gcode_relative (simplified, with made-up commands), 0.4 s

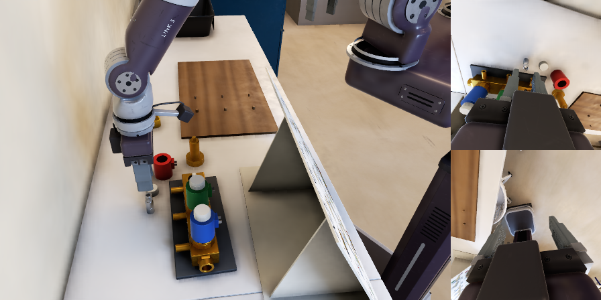R 453 -145 217, 0 0 -100, 0 -100 0, 94. L 244 623 98, 0 0 -100, 87 -50 0, 30. Base. Camera -235 828 571, 59 -51 -63, -64 -77 2

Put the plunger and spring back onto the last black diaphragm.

T2 G91 G1 X0.3 Y0.9 Z-49.7
